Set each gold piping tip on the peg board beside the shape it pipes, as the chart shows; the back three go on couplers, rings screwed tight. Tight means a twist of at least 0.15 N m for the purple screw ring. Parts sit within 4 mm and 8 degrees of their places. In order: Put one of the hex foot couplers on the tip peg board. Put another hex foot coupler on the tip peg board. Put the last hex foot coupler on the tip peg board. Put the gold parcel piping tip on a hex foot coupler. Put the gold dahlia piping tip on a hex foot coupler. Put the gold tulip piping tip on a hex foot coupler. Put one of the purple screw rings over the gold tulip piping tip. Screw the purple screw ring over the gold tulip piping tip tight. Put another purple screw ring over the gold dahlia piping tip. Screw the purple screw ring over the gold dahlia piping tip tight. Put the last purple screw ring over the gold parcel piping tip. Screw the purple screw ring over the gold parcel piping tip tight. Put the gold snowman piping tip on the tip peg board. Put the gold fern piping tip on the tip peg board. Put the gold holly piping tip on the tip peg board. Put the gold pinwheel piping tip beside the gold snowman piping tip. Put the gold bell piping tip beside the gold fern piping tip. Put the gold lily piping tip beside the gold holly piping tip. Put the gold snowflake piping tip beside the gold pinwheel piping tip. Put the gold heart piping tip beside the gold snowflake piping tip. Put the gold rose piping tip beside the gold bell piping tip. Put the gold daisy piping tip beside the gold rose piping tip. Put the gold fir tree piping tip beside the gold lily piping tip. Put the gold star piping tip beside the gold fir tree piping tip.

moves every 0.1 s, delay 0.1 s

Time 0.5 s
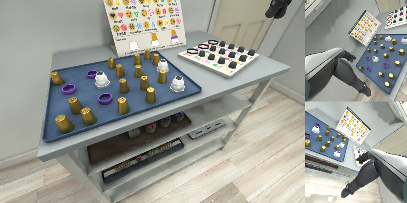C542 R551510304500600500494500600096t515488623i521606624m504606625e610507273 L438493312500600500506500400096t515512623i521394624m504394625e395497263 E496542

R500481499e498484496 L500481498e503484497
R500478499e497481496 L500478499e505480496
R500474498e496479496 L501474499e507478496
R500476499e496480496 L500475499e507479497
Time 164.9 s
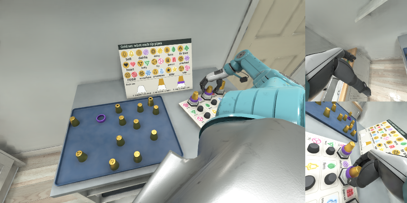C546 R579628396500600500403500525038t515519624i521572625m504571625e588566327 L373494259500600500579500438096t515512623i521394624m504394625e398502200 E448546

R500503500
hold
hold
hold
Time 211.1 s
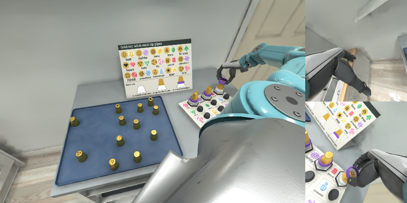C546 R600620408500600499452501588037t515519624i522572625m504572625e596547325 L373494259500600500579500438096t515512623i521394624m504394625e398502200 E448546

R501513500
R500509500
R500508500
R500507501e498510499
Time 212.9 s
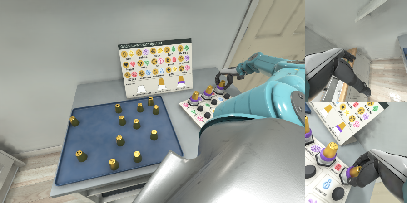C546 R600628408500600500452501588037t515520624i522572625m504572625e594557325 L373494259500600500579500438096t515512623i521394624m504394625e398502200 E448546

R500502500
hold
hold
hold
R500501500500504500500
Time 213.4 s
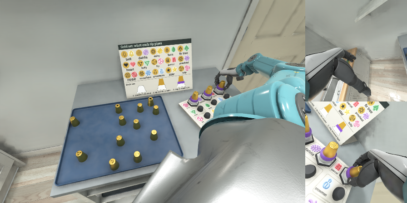C546 R601629408501600500452501588037t515519624i522571625m504572625e594557325 L373494259500600500579500438096t515512623i521394624m504394625e398502200 E448546

R500501500500508500500
R500501500500513500500
R500501500500517500500
R501501500500519500500
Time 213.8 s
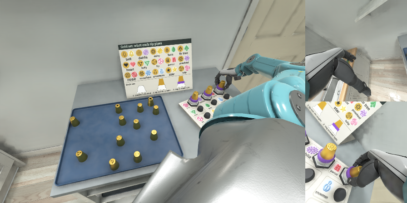C546 R600629408500600499465501594037t515519624i522571625m504572625e597553322 L373494259500600500579500438096t515512623i521394624m504394625e398502200 E448546

R501501500500519500500
R501501500501519500500t502519496i498488498m501494499
R501501500501519500500
R501500500500519500500
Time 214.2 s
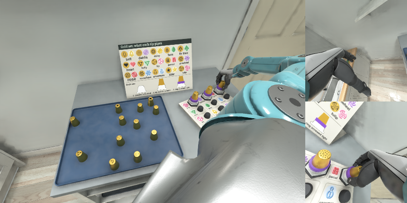C546 R601629409501600500489500599037t515520624i522571625m504572625e598547322 L373494259500600500579500438096t515512623i521394624m504394625e398502200 E448546

R500501501499519500500
R500502500500518500500
R499502499500517500500
R500502499499518501500
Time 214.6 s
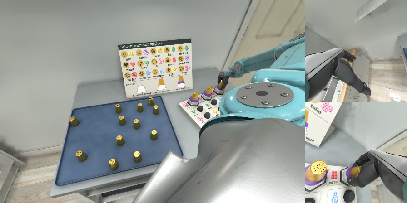C546 R601629409501600500519500598037t516520624i521572626m504573625e592534330 L373494259500600500579500438096t515512623i521394624m504394625e398502200 E448546

R500502500500519501500
R501502500500520500500
R501502500500520499500
R501502500500520500500
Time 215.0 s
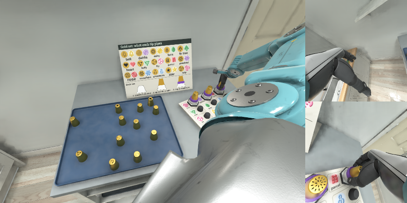C546 R601629409500600500541500591037t515520624i521572626m504573625e591534331 L373494259500600500579500438096t515512623i521394624m504394625e398502200 E448546

R501501500500519500500
R501502499499519500500
R501502499499520500500
R501501499499520500500
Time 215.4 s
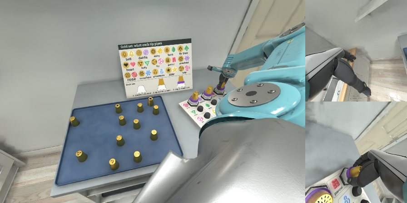C546 R601629409500600500564499577037t515520624i521572626m504573625e589536333 L373494259500600500579500438096t515512623i521394624m504394625e398502200 E448546

R501501499499520500500
R501501500500519500500
R501501500500519500500
R501501499499520500500
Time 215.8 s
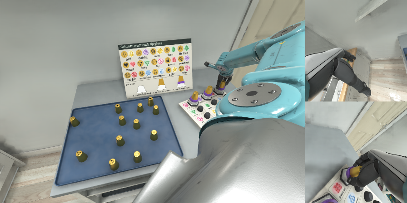C546 R601629409500600500583500556037t515520624i521572626m504573625e586538336 L373494259500600500579500438096t515512623i521394624m504394625e398502200 E448546

R501502499499520500500
R501502499500519500500
R501502499500519500500
R501502500500516500500
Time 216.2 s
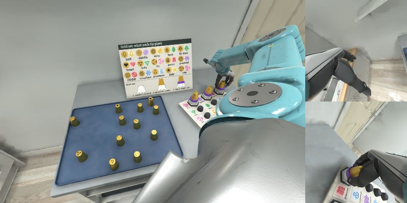C546 R602629409500600500595500530037t516520624i521572626m504573625e582542339 L373494259500600500579500438096t515512623i521394624m504394625e398502200 E448546

R500502500499513500500
R500502500499508500500
hold
Rt500518496
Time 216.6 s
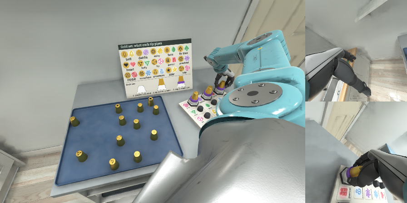C546 R602629409501600500599499512037t516520624i521572626m504573625e578546342 L373494259500600500579500438096t515512623i521394624m504394625e398502200 E448546

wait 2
Rt500512498i500492498m500496499
Rt500503500i500498500m500499500
Rt500499500i500501500m500501500
Rt500499500i500502500m500502500
Rt500499500i500502500m500502500
Rt500498500i500502500m500503500
Rt500494500i500508500m500506500
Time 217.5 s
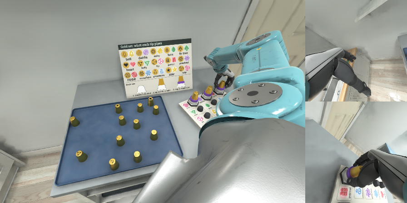C546 R602629409500600500599500511042t516517625i521574626m504575625e577546342 L373494259500600500579500438096t515512623i521394624m504394625e398502200 E448546

Rt500490500i500511500m500509500
Rt500493500i500509500
hold
Ri500501500
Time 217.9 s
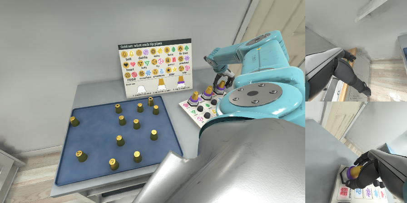C546 R602629409500600500599500511059t515509625i521584626m504583625e577546342 L373494259500600500579500438096t515512623i521394624m504394625e398502200 E448546

hold
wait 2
R500499500500490500500
R500499500500479500500
R500499499500468501500
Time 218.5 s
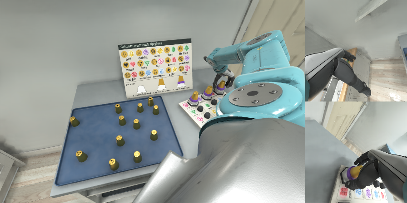C546 R602629409501600500599500517061t515509625i521585626m504584625e579545341 L373494259500600500579500438096t515512623i521394624m504394625e398502200 E448546

R500500499500460501500
R500500499500456500500e523484481
R500501499500456500500
R499501500500461501500
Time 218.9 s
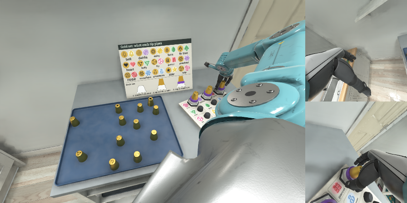C546 R602629409501600500575500566061t515509625i521585626m504584625e588537334 L373494259500600500579500438096t515512623i521394624m504394625e398502200 E448546

R500500500500465501500
R500500500500469501500
R501499500500477500500
R502498501501483500500
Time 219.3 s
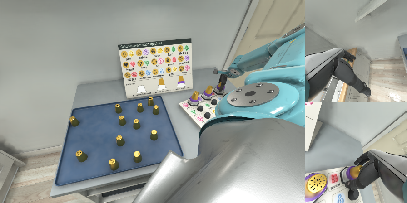C546 R601629409500600499528501596061t515509625i521585626m504584625e591534331 L373493259500600500579500438096t515512623i521394624m504394625e398502200 E448546

R501499501500485500500
R501500500500486500500
R500501499500485500500e510516489
R500500499500484500500
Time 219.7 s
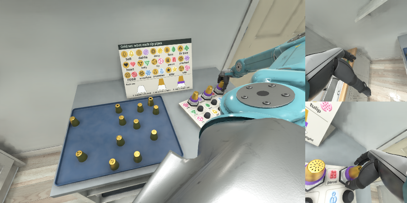C546 R602629409500600500509500600061t515509625i521585626m504584625e594538328 L373494259500600500579500438096t515512623i521394624m504394625e398502200 E448546

R499500500500482500500
R500500500500479500500
R499500500500477500500
R499500500500477500500
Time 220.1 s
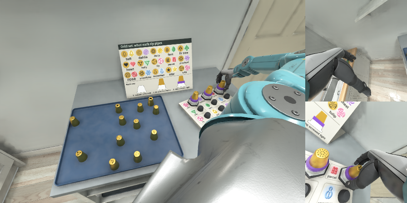C546 R602629409500600500483500599061t515509625i521585626m504584625e597547324 L373493259500600500579500438096t515512623i521394624m504394625e399502200 E448546

R498500499500479500500
R498500498500483500500
R499500498500491500500
R500500499500497500500
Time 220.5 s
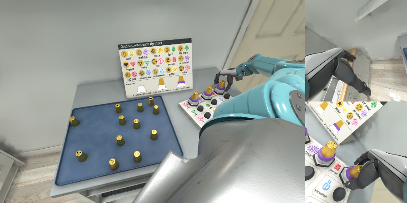C546 R601629408500600500455500589061t515509625i521585626m504584625e594555325 L373493259500600500579500438096t515512623i521394624m504394625e399502200 E448546

hold
hold
Rm500499500
Rt500505500i500496500m500495500
hold
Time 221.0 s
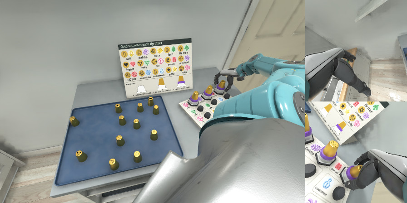C546 R601629408500600500452500588060t515509625i521585626m504584625e593556326 L373493259500600500579500438096t515512623i521394624m504394625e399502200 E448546

Rm500495500
Rt500504500i500495500m500495500
Rt500504500i500495500m500495500
Ri500495500m500495500
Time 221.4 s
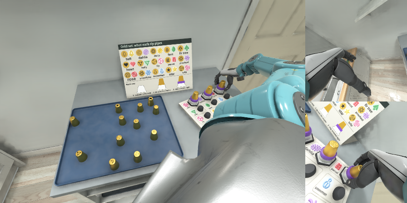C546 R601629408500600500452500588049t516514625i521579626m504577625e594556326 L373493259500600500579500438096t515512623i521394624m504394625e399502200 E448546

Rt499504500i500494500m500495500
Rt499504500i500494500m500499500
Rt500504500i500494500m500501500
Rt500503499i500497499m500498499
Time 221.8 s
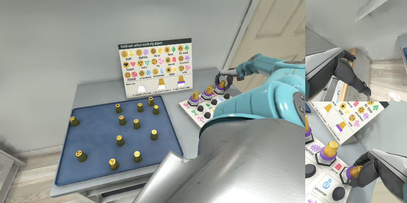C546 R601629408500600500452500588041t515518625i521573626m504574626e594556326 L373493259500600500579500438096t515512623i521394624m504394625e399502200 E448546

Rt501508499i500494499m500495499
Rt501509498i500494498
Rt501508499m500497500
Rt501509499i499494499
Rt501510499i499493499m500496499
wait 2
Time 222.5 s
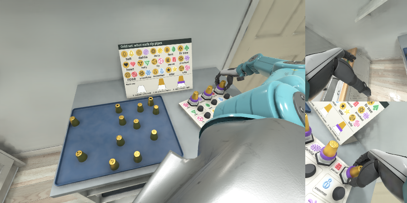C546 R601629408500600500452500588039t515519624i521573625m504573625e593556326 L373493259500600500579500438096t515512623i521394624m504394625e399502200 E448546

R500501500500504500500t501510498
R500501500500509500500
R500501500500513500500
R501500500500517500500
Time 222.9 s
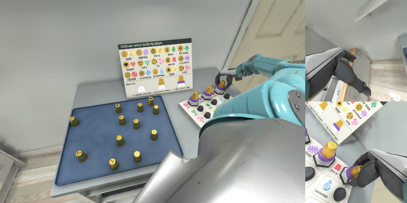C546 R601629408500600500460500592039t515519624i521573625m504573625e595555325 L373493259500600500579500438096t515512623i521394624m504394625e399502200 E448546

R501500500500519500500t501511498i500492498
R500500500500519499500i500491498
R500499500500519500500t501513498i500490498m501495499
R500499501500519500500t501511499i499492499
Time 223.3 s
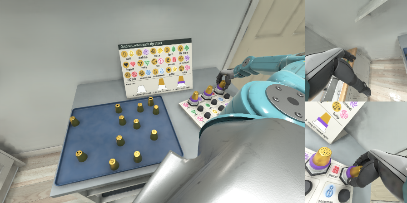C546 R601629408501600500486500599039t515519624i522572625m504573625e598547323 L373493259500600500579500438096t515512623i521394624m504394625e399502200 E448546

R500500501500518500500t501510499i499493499m500496499e492478511
R499501500500517500500
R500500500500516500500t501511498e487481514
R499502500500515501500
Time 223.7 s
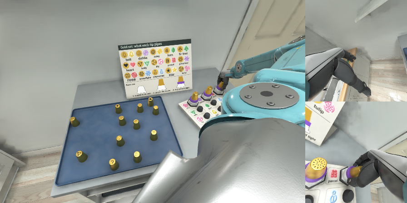C546 R601630409501600500514500599039t515518625i521572625m504573625e593536330 L373494259500600500579500438096t515512623i521394624m504394625e398503200 E448546

R499502500500516501500
R500501500500518500500
R501500500500519500500t502511498i500492498
R501500500500520500500t502513498i499491498m501495499
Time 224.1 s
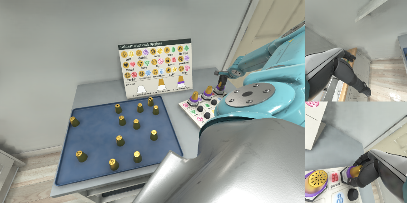C546 R601630409500600500535500594039t515519624i521573626m504573625e590534332 L373494259500600500579500438096t515512623i521394624m504394625e398502200 E448546

R500500500500520500500t502514498i499490498
R500500500500519500500t502512498i499492498
R500500500500519500500t502514497i500490498m500494498
R500500500500519500500t502515497
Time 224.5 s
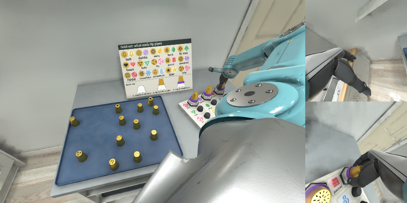C546 R601630409500600500559500580039t515519624i521572625m504573625e590535332 L373494259500600500579500438096t515512623i521394624m504394625e398502200 E448546

R500501500500519500500
R500501500500519500500i499490498
R499501500500519500500
R500500500500519500500
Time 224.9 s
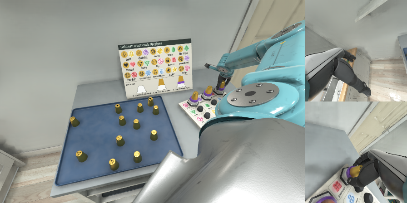C546 R601630409500600500580500560038t515519624i522572625m504573625e587537335 L373494259500600500579500438096t515512623i521394624m504394625e398502200 E448546

R500500500500518500500
R501500500499518500500
R501500500499519500500
R501500501500519500500
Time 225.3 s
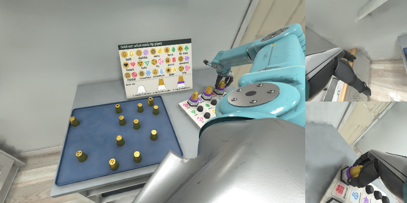C546 R602630409500600500594501533038t515519624i521572625m504573625e582542339 L373494259500600500579500438096t515512623i521394624m504394625e398502200 E448546

R501500500500518499500
R501500500500514499500
R500500500500510500500
hold
